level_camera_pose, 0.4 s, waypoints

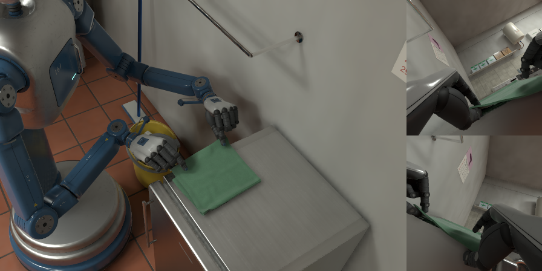R -31 1321 1000, 73 55 -39, 36 -81 -47, 37, tips 21 26 177, 22 107 178, 9 62 105, -14 57 94, -30 55 85. L 137 1293 1112, 27 55 -79, -29 83 48, 0, tips 19 -46 176, 25 -66 176, 9 -64 89, -14 -61 80, -32 -59 73. Camera 2176, 3 75 66, 100 -4 0
R492830500573555461536419453037t500500500i500500500m500500500r500500500l500500500 L534823528527555421471583548000t500500500i500500500m500500500r500500500l500500500

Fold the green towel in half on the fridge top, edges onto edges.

R493827499574555461535419453037 Lt505476492i504523489l501500500
